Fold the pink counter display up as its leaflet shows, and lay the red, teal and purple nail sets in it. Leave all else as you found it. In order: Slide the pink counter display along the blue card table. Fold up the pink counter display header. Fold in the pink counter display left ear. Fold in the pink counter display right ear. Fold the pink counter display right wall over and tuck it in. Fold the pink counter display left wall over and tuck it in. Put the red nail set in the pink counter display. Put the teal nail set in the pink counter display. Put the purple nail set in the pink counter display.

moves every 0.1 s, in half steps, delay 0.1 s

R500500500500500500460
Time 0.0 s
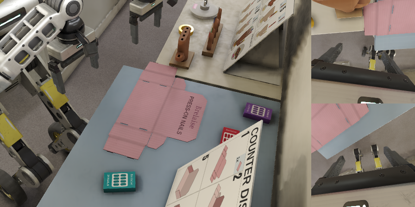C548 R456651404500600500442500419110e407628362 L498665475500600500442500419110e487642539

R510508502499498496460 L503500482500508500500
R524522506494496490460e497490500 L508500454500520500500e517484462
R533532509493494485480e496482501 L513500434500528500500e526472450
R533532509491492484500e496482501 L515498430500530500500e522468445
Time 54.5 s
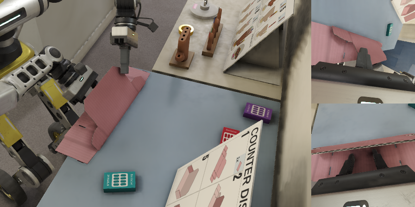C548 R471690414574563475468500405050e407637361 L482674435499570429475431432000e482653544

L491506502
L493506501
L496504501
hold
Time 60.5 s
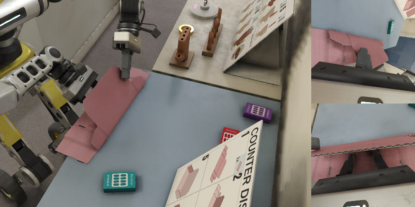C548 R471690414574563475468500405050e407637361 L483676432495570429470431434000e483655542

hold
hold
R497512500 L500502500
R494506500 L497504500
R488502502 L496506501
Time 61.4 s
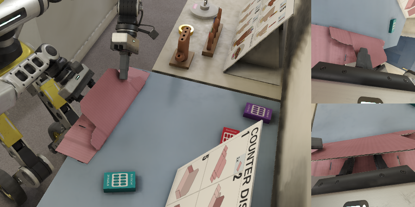C548 R466689416572565476468500405050e408637362 L481678433495570429470431434000e483656543

R441492526 L488518505
R445492525 L488522505
R456492519e514486517 L488528505
R471494512e514478517 L490532506e496498508
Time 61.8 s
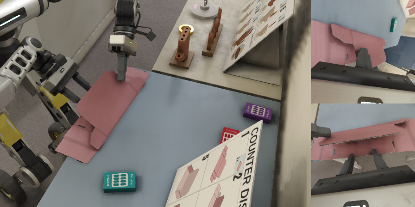C548 R454687422572565476468500405050e410636365 L479681434496569428470430435000e482656544

R485498507e509482514 L490536506
R494500502e504490507 L492532506
L494530505
L497528503
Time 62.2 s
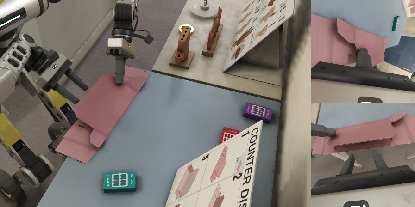C548 R451686423572565476468500405050e411633366 L478684434495568427470429436000e481655546

L497532503
hold
hold
hold
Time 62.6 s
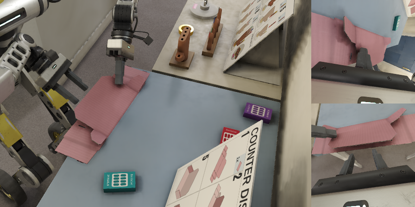C548 R451687423572565476468500405050e411633366 L477686434495568427470429436000e481656546

hold
L501516502
hold
hold
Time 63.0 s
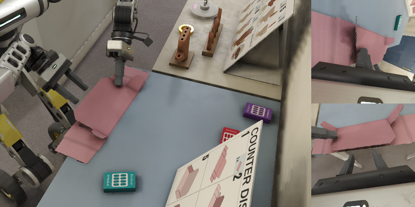C548 R451686423572565476468500405050e411633366 L477686435495569428470430435000e481656546

hold
hold
hold
hold
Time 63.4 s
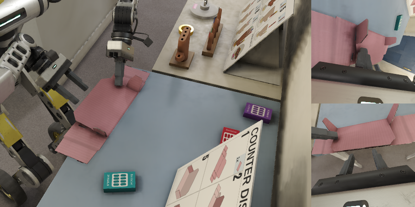C548 R451686423572565476468500405050e411633366 L477686435494569428470430435000e481656546

hold
hold
hold
hold
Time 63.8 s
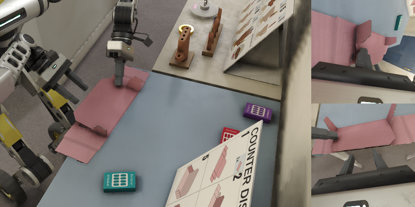C548 R451686423572565476468500405050e411633366 L477686435494569428470430435000e481656546

hold
hold
hold
hold
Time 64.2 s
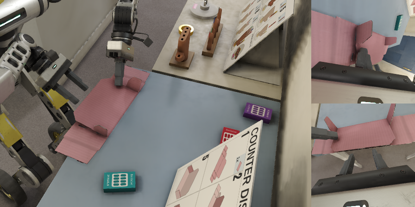C548 R451686423572565476468500405050e411633366 L477686435494569428470430435000e481656546

hold
L503506500
L504500499
L506494498
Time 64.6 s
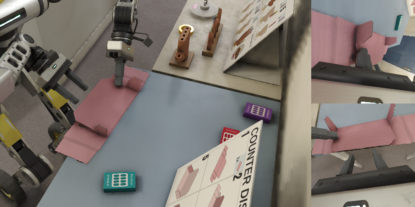C548 R451686423572565476468500405050e411633366 L477686434494569428470430435000e481656546

R504500499500502500500 L506490498
R515502490499506498500 L509486498
R529504481499510498500 L507482496
R533504477500512500500 L509480495
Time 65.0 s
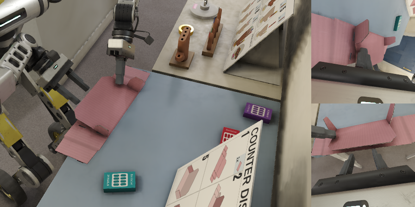C548 R453687421572564473465500406050e411633366 L479683434494570429470431434000e482655545

R535504476500512500500 L509480495
R542506478 L509484495
R547508479 L507488496
R549506477 L507488496
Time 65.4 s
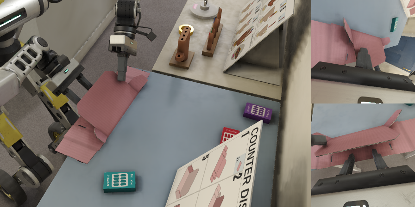C548 R462688416570564469459500409050e410633365 L480679433495570429470431434000e483655543

R546506480 L507490496
R529506488 L507494496
R512508495 L506496498
R503506500
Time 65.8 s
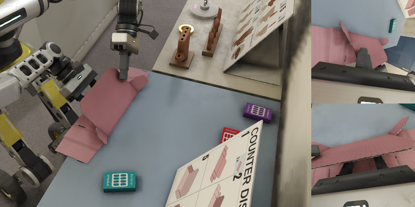C548 R470689413570564469459500409050e410633364 L482677432495570429470431434000e483655542

R503506500 L502498499
hold
L502500499
hold
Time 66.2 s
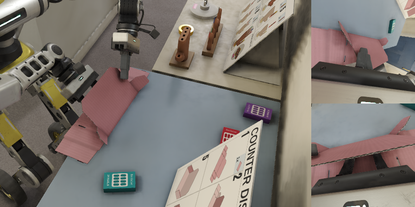C548 R470690413570564469459500409050e410634364 L482677432495570429470431434000e483655542

hold
R498506501
R498510501
R497514500
R497516500500502503500
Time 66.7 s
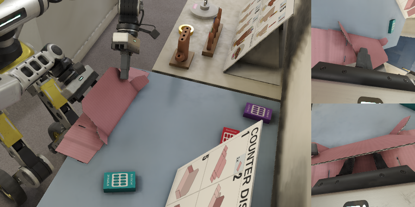C548 R470690413571563468459500409050e410634364 L482677432495570429470431434000e483655542

hold
R497516500501500504500
hold
hold
R497518500 L504494499
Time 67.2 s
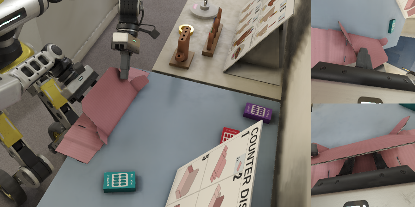C548 R470690413571562468459500409050e410634365 L482677432495570429470431434000e484655542

L509488498
L516486494
L522488492
L525488489
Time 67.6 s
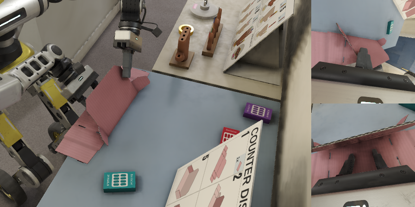C548 R470690413571562468459500409050e410634365 L485674431495570429470431434000e484655540

L525490489
L527492488
L531494487
L534498487
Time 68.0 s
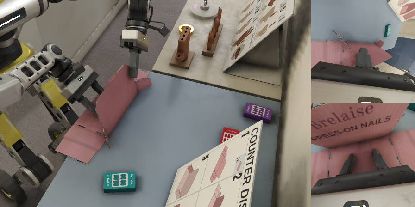C548 R470690413571562468459500409050e410634365 L491672429495570429470431434000e486655536

L537502488
L535506489
L532508489
L526508491
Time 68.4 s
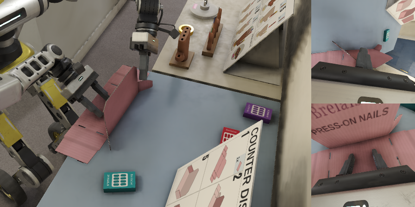C548 R470690413571562468459500409050e410634365 L498673426494570429470431434000e487656533

L520506493
L515504496
L510504497
L507502499
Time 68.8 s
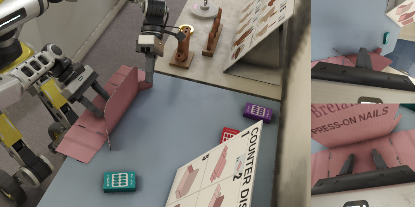C548 R470690413571562468459500409050e410634365 L502674425495570429470431434000e488657531

hold
hold
hold
L507526502510500502500
L515550506518502503500
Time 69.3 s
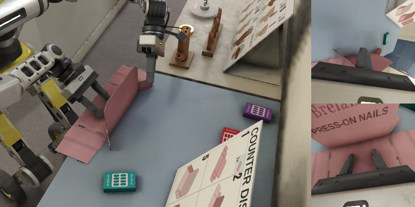C548 R470690413571562468459500409050e410634365 L502676426494572431471432432000e488657531

L511550507515504503500
L501538507511504501500
L498532507511504501500
L498528510510502502500
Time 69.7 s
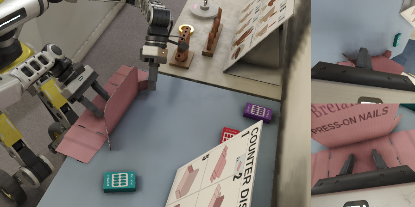C548 R470690413571562468459500409050e410634365 L503685427491578439469439427000e489659528

L494518524e494492521
L490510537
L488504539499500498500
L487504534
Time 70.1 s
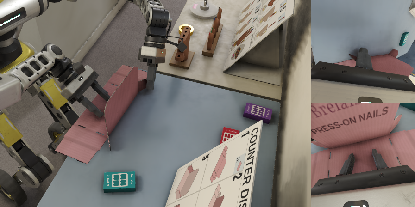C548 R470690413571562468459500409050e410634365 L501687434491579440469440426000e486657535

R497520500 L485502529
L482502523498500501500
L484502516
L485502513497498500500
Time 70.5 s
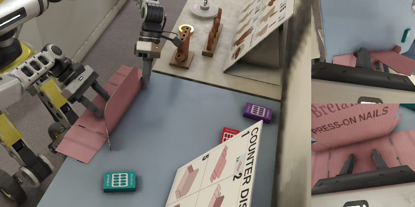C548 R470690413571562468459500409050e410634365 L498688439491579439469440426000e483656541

L485502510
L484500509
L480500507499498498500
L477502504496496495500
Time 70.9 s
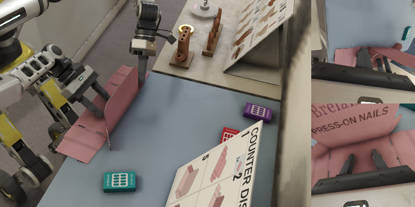C548 R470690413571562468459500409050e410634365 L494688441493578438470439427000e481654545

L473502499493496495500
L472500495493494495500
L473500489495494494500
L476500484495494494500
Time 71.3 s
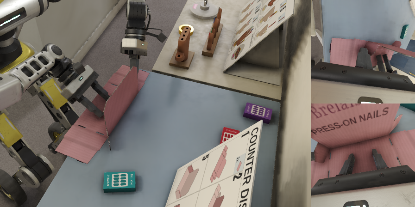C548 R470690413571562468459500409050e410634365 L488688441500575434470437428000e480654548

L478500477495492494500
L481500471495492494500
L485502473495494494500
L492502478495494494500
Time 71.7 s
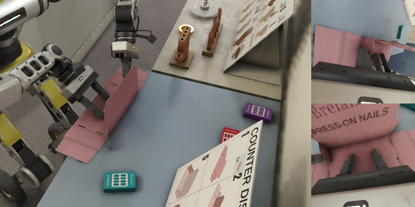C548 R470690413571562468459500409050e410634365 L483687435507572431471435429000e481657545

L496502477495494494500
L498502476495494494500
L501500476495494497500
L505498478495494497500
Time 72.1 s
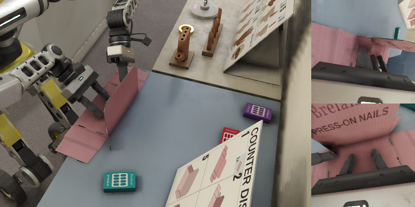C548 R470690413571562468459500409050e410634365 L482687430513569429471434431000e483660540

L506500482496496495500
L507502486497496497500
L508502491
L506502495
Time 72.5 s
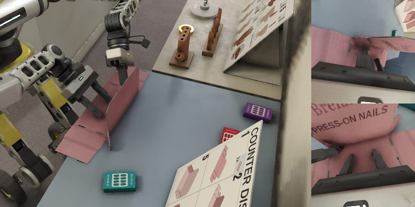C548 R470690413571562468459500409050e410634365 L484687427517567428472433431000e483662538

L505502496499500498500
hold
hold
hold
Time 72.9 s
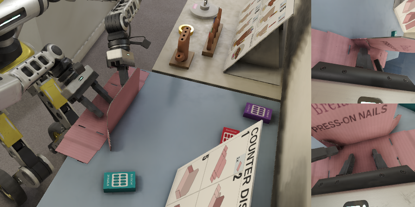C548 R470690413571562468459500409050e410634365 L484687427517567427471433432000e483663538

L505502496
L508502494503502500500
L506500495
L505500496500500500500
hold
